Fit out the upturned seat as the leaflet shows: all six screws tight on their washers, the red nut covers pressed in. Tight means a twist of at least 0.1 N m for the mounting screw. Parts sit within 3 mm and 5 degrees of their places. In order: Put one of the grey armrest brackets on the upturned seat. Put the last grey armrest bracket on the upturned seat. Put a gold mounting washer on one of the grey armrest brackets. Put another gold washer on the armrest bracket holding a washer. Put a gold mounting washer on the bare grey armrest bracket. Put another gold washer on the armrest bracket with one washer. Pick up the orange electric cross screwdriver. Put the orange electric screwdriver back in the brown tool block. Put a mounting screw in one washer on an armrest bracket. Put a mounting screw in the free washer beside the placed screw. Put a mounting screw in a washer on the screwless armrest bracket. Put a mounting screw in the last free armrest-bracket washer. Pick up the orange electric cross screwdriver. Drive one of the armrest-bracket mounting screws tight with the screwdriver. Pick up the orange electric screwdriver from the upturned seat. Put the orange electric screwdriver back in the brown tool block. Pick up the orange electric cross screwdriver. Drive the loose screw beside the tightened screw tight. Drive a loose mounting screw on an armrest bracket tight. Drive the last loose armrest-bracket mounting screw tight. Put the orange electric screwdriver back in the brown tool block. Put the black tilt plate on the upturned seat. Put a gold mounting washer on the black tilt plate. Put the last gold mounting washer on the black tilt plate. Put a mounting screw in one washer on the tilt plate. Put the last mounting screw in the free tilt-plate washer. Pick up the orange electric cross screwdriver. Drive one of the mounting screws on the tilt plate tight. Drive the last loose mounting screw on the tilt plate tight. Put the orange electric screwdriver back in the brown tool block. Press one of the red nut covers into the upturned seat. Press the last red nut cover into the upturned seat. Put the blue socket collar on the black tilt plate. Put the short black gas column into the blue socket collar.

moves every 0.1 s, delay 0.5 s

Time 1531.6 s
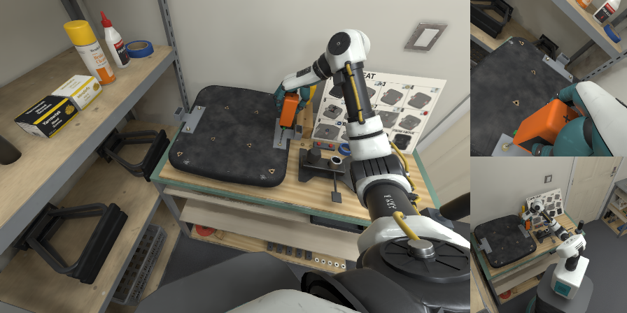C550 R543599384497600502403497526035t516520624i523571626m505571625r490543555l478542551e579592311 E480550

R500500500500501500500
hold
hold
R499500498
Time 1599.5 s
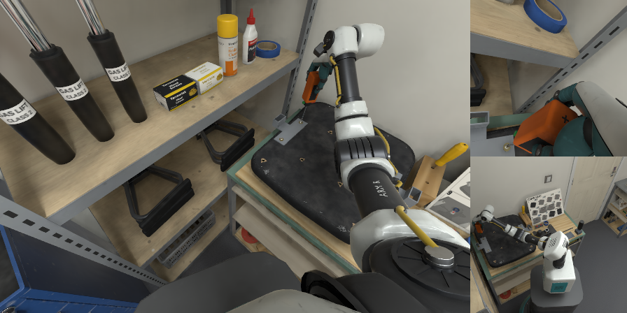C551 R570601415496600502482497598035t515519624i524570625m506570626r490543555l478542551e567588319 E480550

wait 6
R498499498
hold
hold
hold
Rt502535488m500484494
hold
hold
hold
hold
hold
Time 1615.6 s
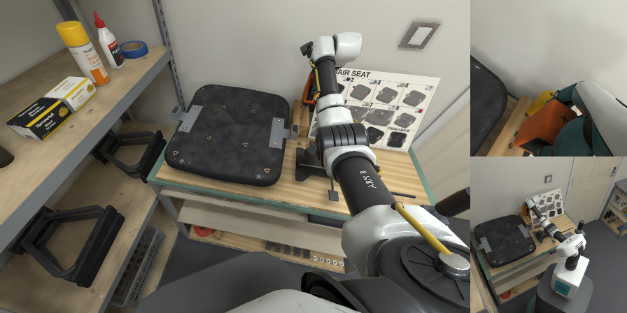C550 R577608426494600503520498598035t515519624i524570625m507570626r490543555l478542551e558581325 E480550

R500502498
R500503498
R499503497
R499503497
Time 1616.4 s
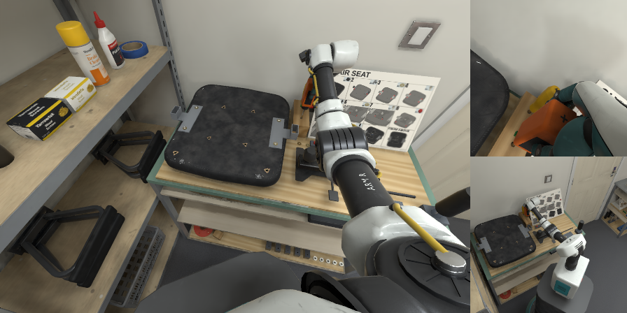C550 R577613426494600503520498598035t516519624i524570625m507570625r490543555l478542551e558583324 E480550

R500503498
R499503498
R499503498
R499503498
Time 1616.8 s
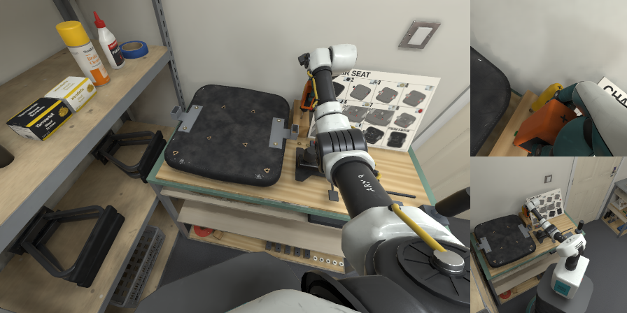C550 R577615426494600503520498598035t516519624i524570625m507570625r490543555l478542551e558584323 E480550

R499503498
R499502498
R499497498
hold
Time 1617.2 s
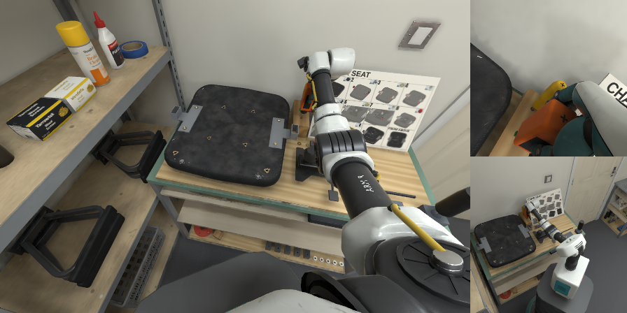C550 R577618426494600503520498598035t516519624i524570625m507570625r490543555l478542551e558584323 E480550

hold
hold
hold
hold
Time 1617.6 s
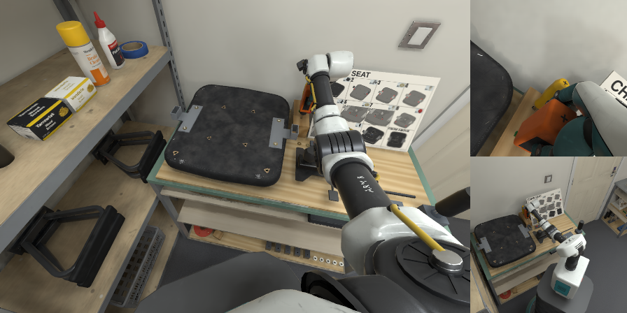C550 R577620426494600503520498598035t516519624i524570625m507570625r490543555l478542551e558585323 E480550

Rt502534490i498484495m499484494
R500498498t501517497i499492499m499492498
Rt500499500i500501500m500501500
Rt500498500i500502500m500502500
Rt500496500i500504500m500504500
Rt500491499i500511499m500511499r500498502l500499502
Rt500486499i500516499m500517499r500499503l500499503
Rt499491500i500513500m500513500r500498507l501498506
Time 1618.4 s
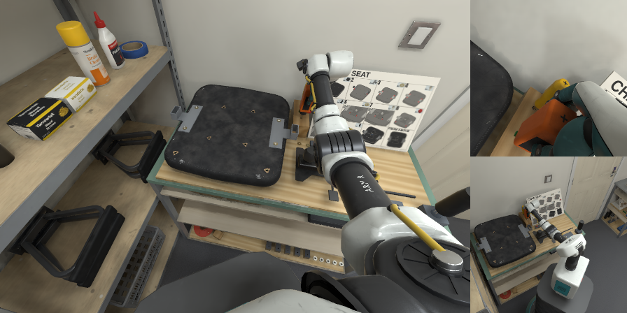C550 R577620427494600503520498598036t516519625i524570625m507570626r490543555l478542551e558585323 E480550

Rm500506500l500499503
Rt499501500i500501500r500499503l501498504
Rt500501500r500500502l501499503
Rr500500502l501499503
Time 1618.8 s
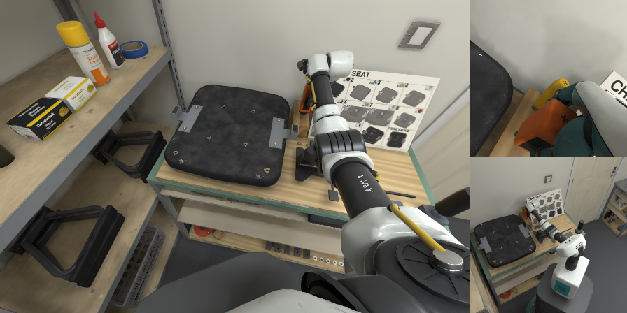C550 R577620427494600503520498598046t516514624i524575626m507575626r490543556l478542551e558584323 E480550

hold
Rr500500502l500500501
Rr500500502
hold
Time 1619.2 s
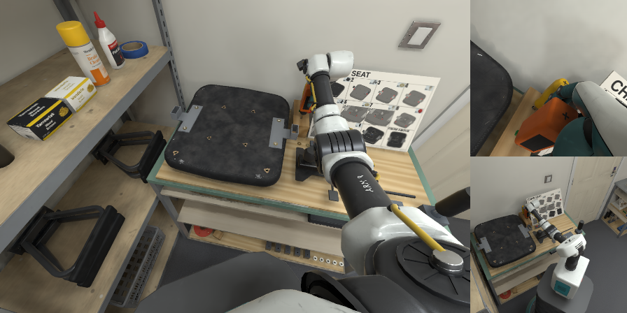C550 R577620427494600503520498598068t515505624i524588625m507588625r490540562l478540556e558584323 E480550

R499495498
R499487497
R499477497
R499466497
R499459497500498500500
R498459493500493499500
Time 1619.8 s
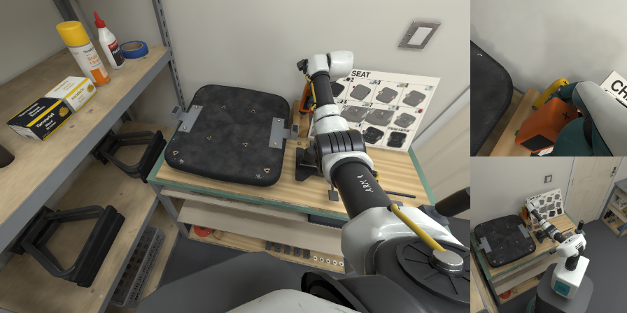C550 R577620427494600503520498598067t515506624i524587625m507588625r490540566l479539559e558584323 E480550

R496466488500487499500
R496476485500484499500
R496485484500482499500
R496491484500482499500
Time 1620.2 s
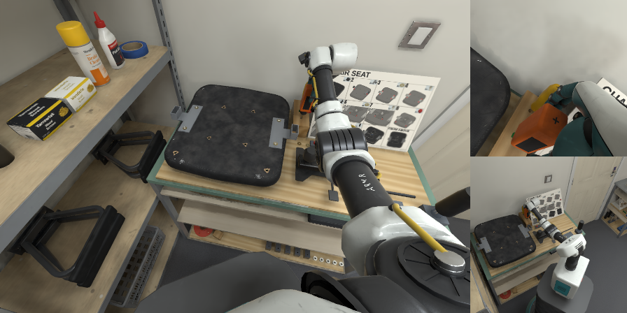C550 R577612426494600503520498598067t515506624i524587625m507588625r490540566l479539559e558583324 E480550

R496495484500482499500
R496496483499482499500
R496497483499482499500
R497497483500482499500
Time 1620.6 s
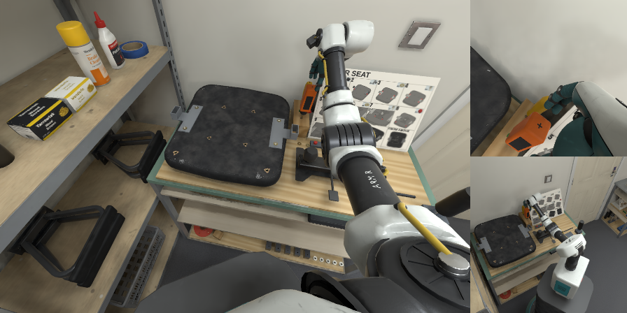C550 R576599423495600503505497600067t515506624i524587625m507588625r490540566l479539559e562580324 E480550

R497498482500482499500
R498499482500482499500
R498500482500482499500
R499501481500482499500
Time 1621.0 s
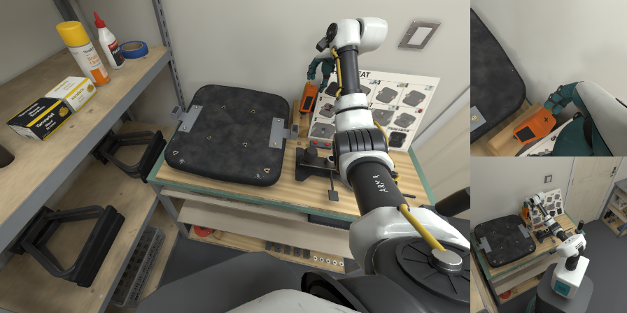C550 R575597417497600501479498598067t515506624i524587625m507588625r490540566l479539559e568582321 E480550

R501502479500482500500
R503504478499482500500
R506506477499482500500
R507509474500482500500
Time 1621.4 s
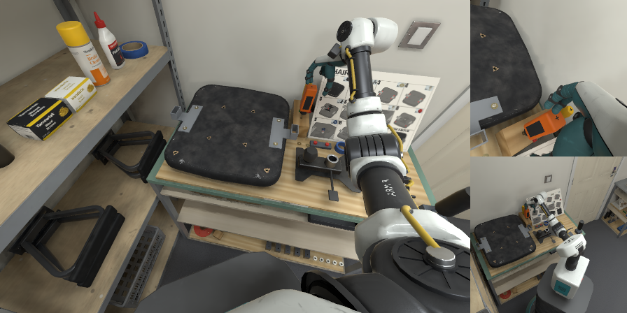C550 R574597411499600501455499589067t515506624i524587625m507588625r490540566l479539559e574583318 E480550

R509511472500482500500
R510513471500481500500
R511514472500482500500
R511514472499482501500
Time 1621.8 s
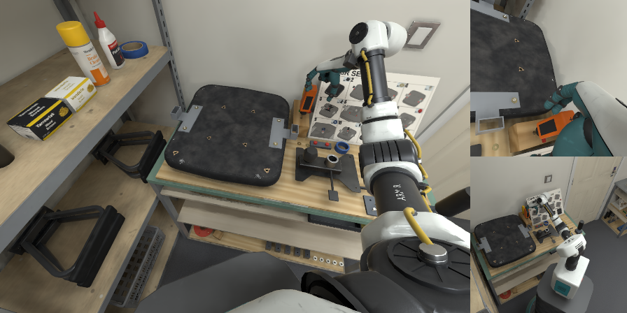C550 R574598403500600500433500575067t515506624i524587625m507588625r490540566l479539559e582583314 E480550

R512515471499482501500
R515519470500483500500
R517525468500485500500
R517530470500489500500
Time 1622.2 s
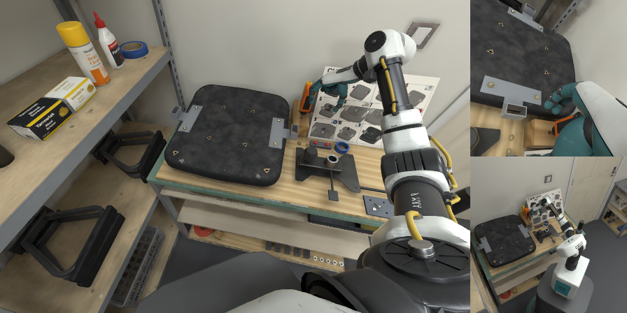C550 R577604393500600500416500555067t515506624i524587625m507588625r490540566l479539559e592582307 E480550

R516533473500493500500
R513531478500496500500
R511526482
R509520487
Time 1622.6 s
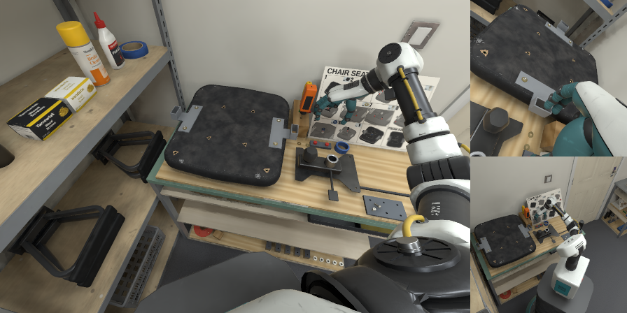C551 R581616376500600500405500532067t515506624i524587625m507588625r490540566l479539559e600584292 E480550

R506514491499499500500
R503507495
R500501498500500500500
R499498499
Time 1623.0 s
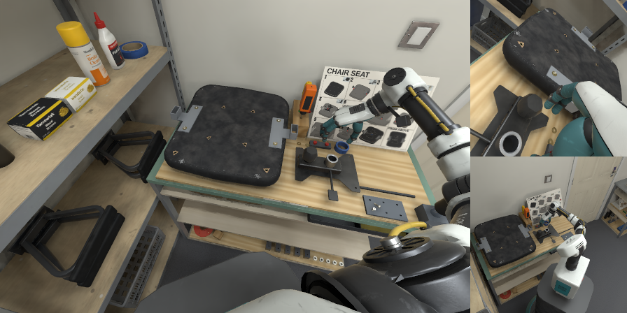C551 R588629365500600500402500521067t515506624i524587625m507588625r490540566l479539559e608579283 E480550

hold
hold
hold
Rt500506500i500494500m499495500
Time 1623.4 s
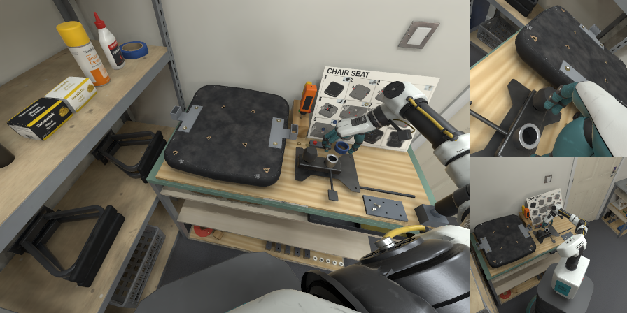C551 R591636362500600499402500520067t515506624i524587625m507588625r490540566l479539559e609578281 E480550

R499501499
R498503499m500495500
R498504499t500503500m500498500
R499504499t500510499i500495500m500495499r500500498l500500499
R499505499t500503500i500498500m500498500r500499500l501500500
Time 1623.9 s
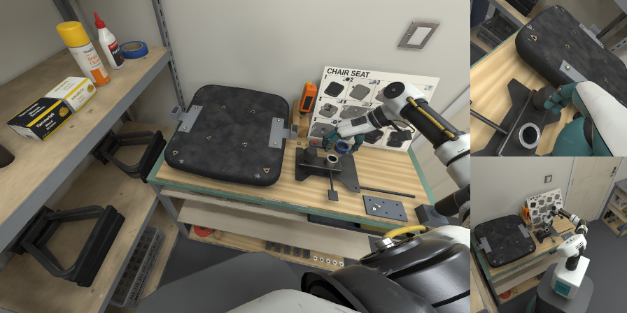C551 R591636362500600500402500520066t515506624i524587625m507588625r490540566l479539559e610578280 E480550

R498505499t500499500i500501500r500500501l500500501
R499504499m500501500r500500501l500500501
R499504499i500502500m500501500
R499505499
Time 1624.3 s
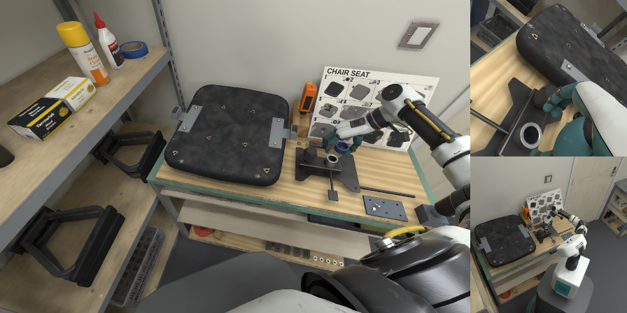C551 R591638362500600500402500520055t515512624i524581625m506582625r490540566l479539559e609579280 E480550

R498505499
R498504499
R499504499
R499505499
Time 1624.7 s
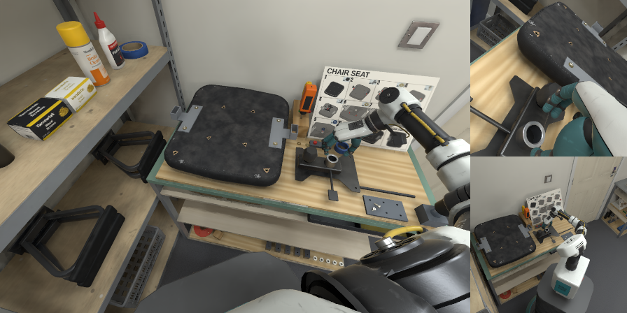C551 R591641362500600500402500520052t515513624i524581625m506580625r490540566l479539560e608582281 E480550

R499505499
R499504499
R499504499
R499504499
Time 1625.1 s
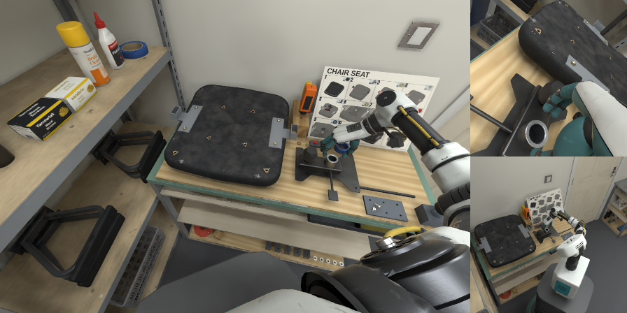C551 R590643362500600500402500520053t515513624i524581625m506581625r490540566l479539560e607584281 E480550

R499504499
R499504499
R499504499
R499504499
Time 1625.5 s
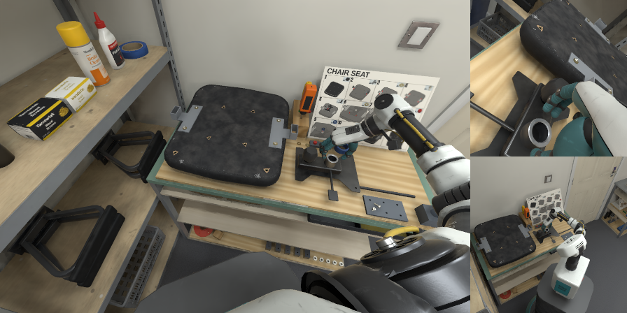C551 R590646362500600500402500520053t515513624i524581625m506581625r490540566l479539560e606586281 E480550

R499504499
R499505498
R499505498
R498505498
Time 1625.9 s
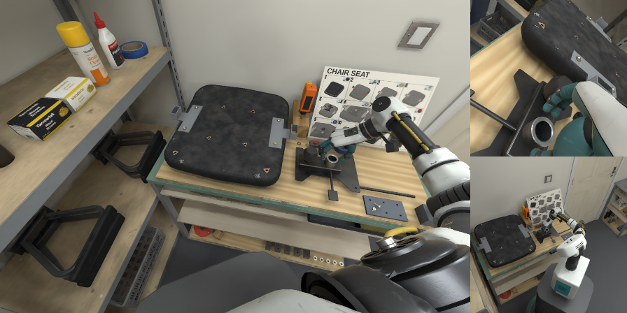C551 R590649362500600500402500520053t515513624i524581625m506581625r490540566l479539560e605588281 E480550

R498504499
R498503499m500503500
hold
R497500499
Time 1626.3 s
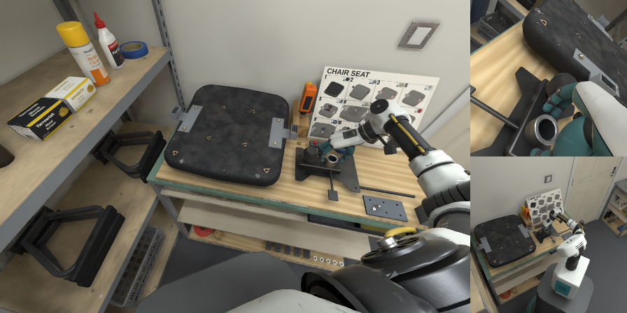C551 R591651362499600500402500520053t515513624i524581625m506580625r490540566l479539560e604590282 E480550

R499498499500500500500m501504501
R497498499
hold
Rm500503500
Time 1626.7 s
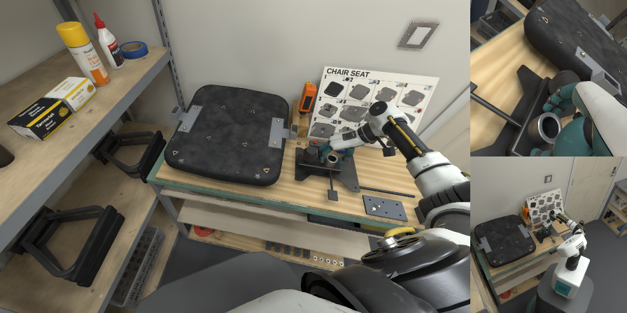C551 R591653362499600500402499520052t515513624i524581625m506579625r490540566l479539560e603591282 E480550

hold
R498499499
Rt500503500i500498500m500499500
R497498499499499499500t500505500i500495500m500495499
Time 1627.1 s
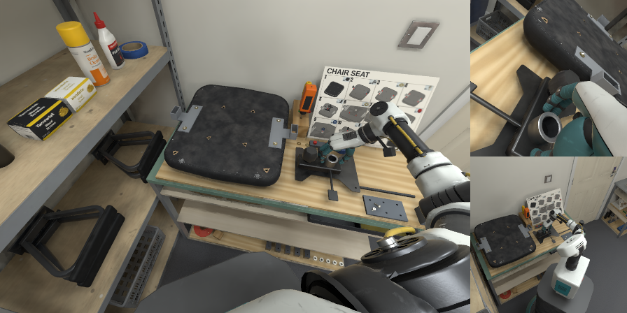C551 R591653362499600500402499521053t515513624i524581625m507581626r490540566l479539560e603591282 E480550

Rt500505500
Rt500504500i500495500m500495500
Rt500504500i500496500m500496500
R499499499i500496500m500496500
Rt500504500i500496500m500495500
Rt500499500i500496500m500495500
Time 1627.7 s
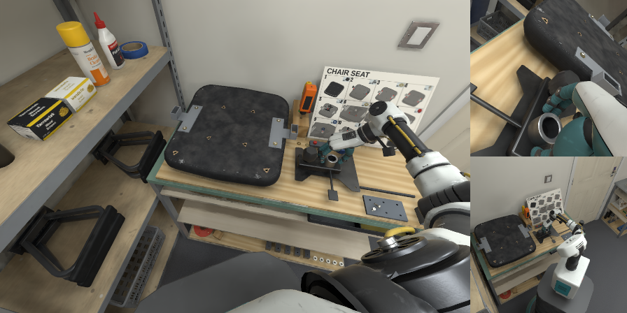C551 R590653362499600499402499520047t515516624i524578625m506577625r490540566l479539560e603591282 E480550

Ri500496500m500501500
Rt500502500i499500500m500499500
Rt501516497i499494499m500493498r500500498l500500498
Rt502529493i498488497m499486496r500500497l501500497
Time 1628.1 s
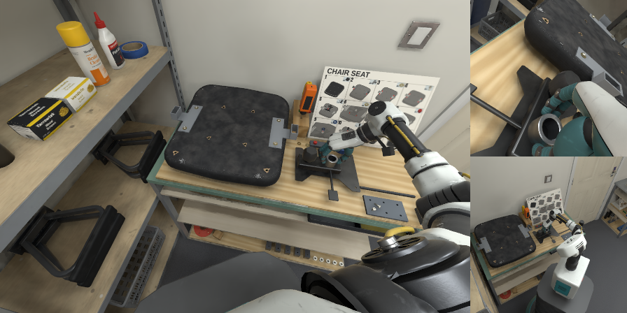C551 R590653362499600499402500520038t515519624i524573625m506573625r490540566l479539560e603591282 E480550

Rt502529491i499486496m499485494r500500497
Rt502528492i499485496m499484494r500500497l501501497
Rt501523494i499487497m500486496r500500497
R499497499l500500498
R500496499i498488497m500487496r500500497l500500498
R500495499l500500498
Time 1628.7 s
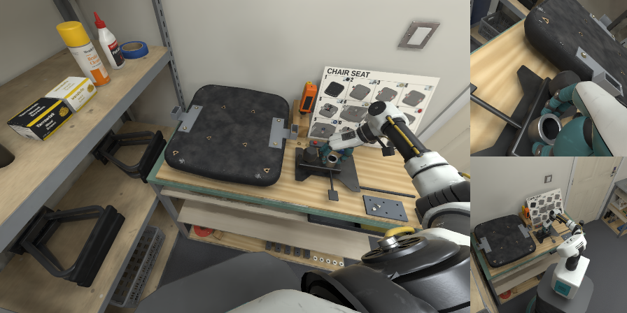C551 R590653362499600499402500520034t516521624i523571625m506571625r490540564l479539558e603591282 E480550

R500493499t501526493i498487497m500486495r500501497l500501498
R499491498t502529491i498485496m500484494l500501498
R499490498t502533489i498483495m500482493r500501498
R498490498r500501498l500501499
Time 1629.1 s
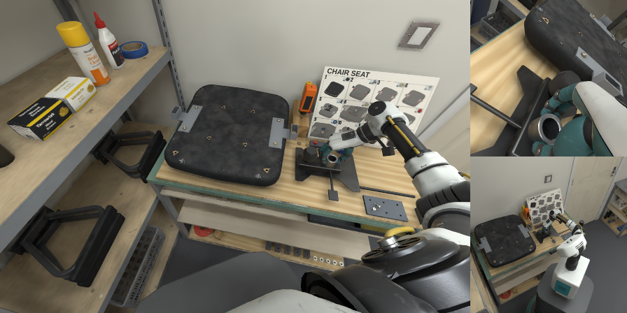C551 R590653362499600499402500520034t516522624i524570625m506571626r490540561l479540555e603591282 E480550

R498489498l500501499
R499489499m499481492r500501499
R499487499
R499489499
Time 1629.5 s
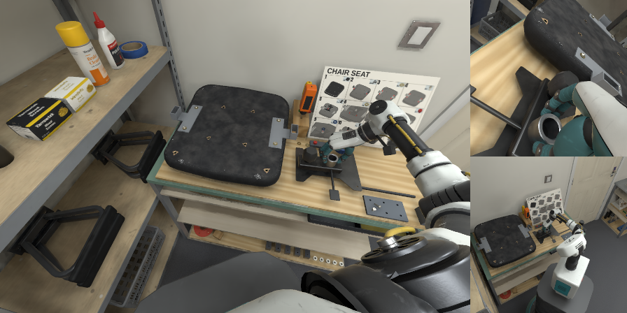C551 R590652362500600499402500520033t515522624i523570625m506571626r490541558l479541552e603590281 E480550

R499492498501500501500
hold
R499494498
hold
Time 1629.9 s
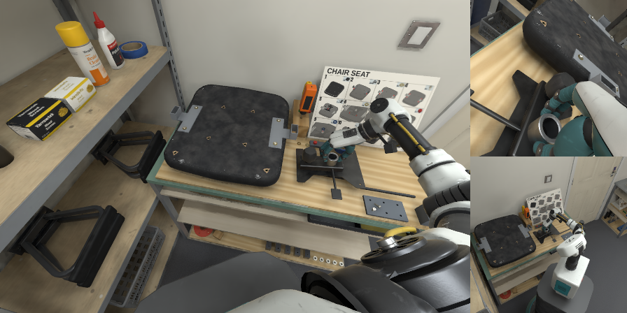C551 R590650362500600499402500520033t514522624i524570625m507571626r490542556l478542551e604589281 E480550

hold
hold
hold
hold
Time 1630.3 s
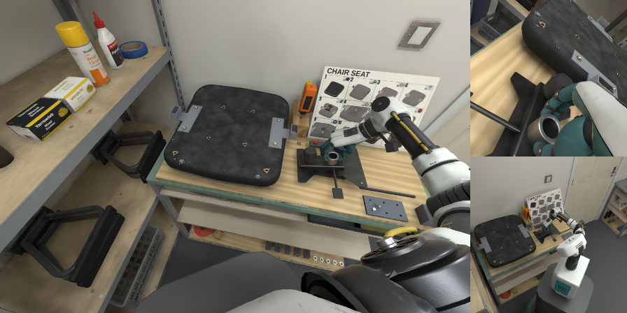C551 R590648362500600499402500520033t514522624i524570625m506571626r490542556l478542551e605588281 E480550

R499496498
R500497498t505532489r499501499
R500498498
R500499498
R500499498
R500499498
R500500498
R500500498
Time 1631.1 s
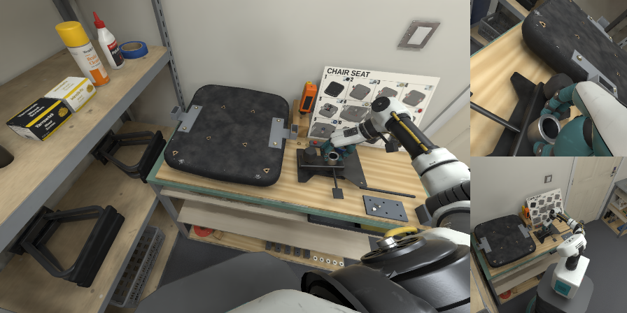C551 R590649362500600499402500520033t514522624i524570625m506571626r490542556l478542551e605588281 E480550

R500500498
R500500499t503534488i498485496
hold
R499499499
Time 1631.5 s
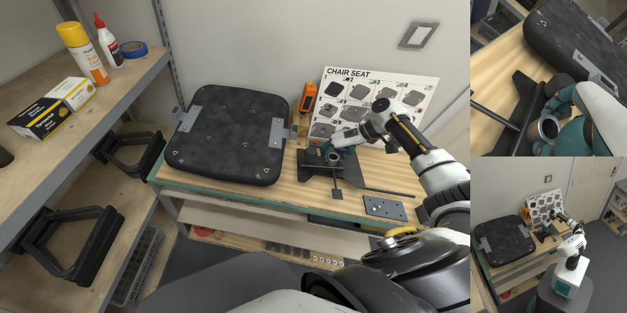C551 R591650362499600500402499520033t515522624i524569625m506571626r490543556l478542551e604589282 E480550

R498498499500500500500
hold
R498497499
hold
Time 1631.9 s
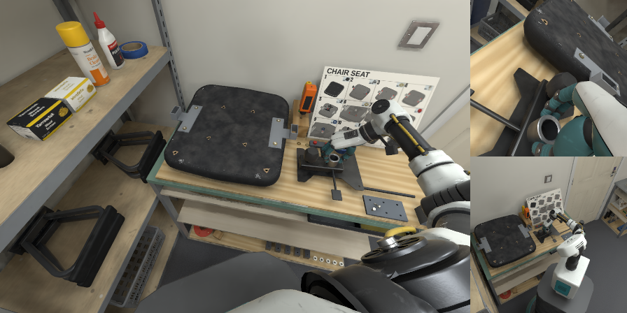C551 R591651362499600500402499520033t516521625i523568625m506570625r490543556l478542551e604590282 E480550

R499495499500500501500
hold
hold
hold
R498496498
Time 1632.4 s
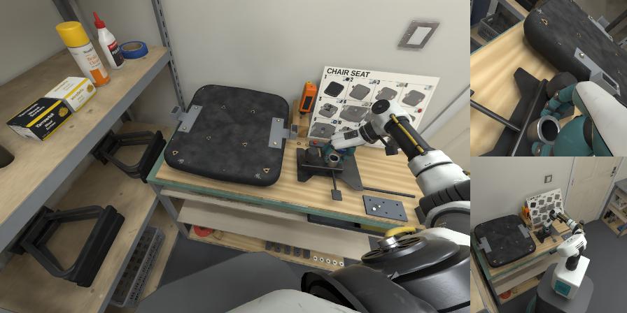C551 R591652362498600499402498520033t516521625i523568625m506569625r490543556l478542551e603590282 E480550

R499495498500500501500
Rt501534488m499483494
hold
hold
R499499499500500499500t501521495i499491498m500489496
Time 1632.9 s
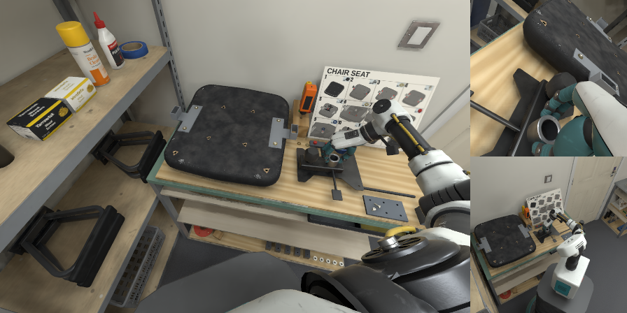C551 R591651362497600499402497519033t516521625i523568625m506570625r490543556l478542551e603590282 E480550

Rt501504500i500498500m500498500
Rt501498500i500502500m500502500
Rt501497500i500504500m500504500
R499497498t500493499i500509500m500508499r500499501l500499501
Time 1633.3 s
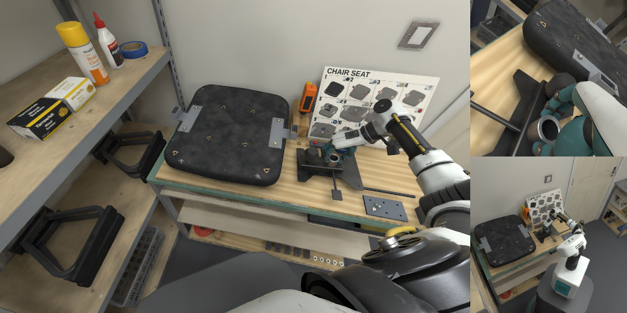C551 R591651362496600499402496519033t515522624i523569625m505570626r490543556l478542551e603590282 E480550

Rt499493499i500509500m501508499r500499502l500500503
Rt499496499i500506500m501505500r500498506l500499503
Rt499500500r500499504l501498506
hold
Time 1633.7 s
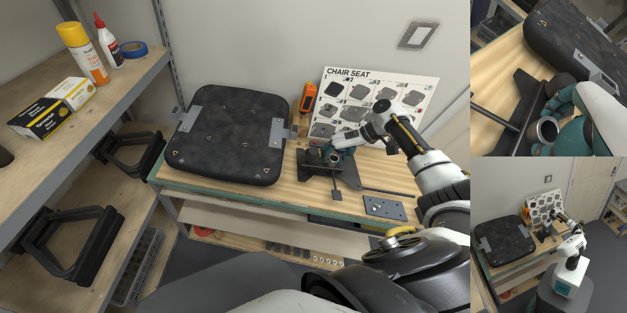C551 R591651362497600499402497519037t516519625i523570625m505571626r490543556l478542551e603590283 E480550

Rm500501500r500500502l500500503
Rt500501500l500500502
Rr500500502
Rm500502500r500500502
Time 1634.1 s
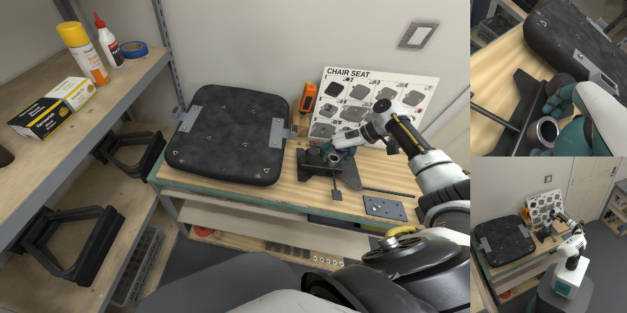C551 R592651362497600499402497520051t515512624i523579625m506579625r490541560l478541554e603590283 E480550

Rr500500502l501500501
Rr500500502
R498497498500500499500m501502500r500500502
R498493498501500498500
R498487497501500497500
R498478498
R496473499
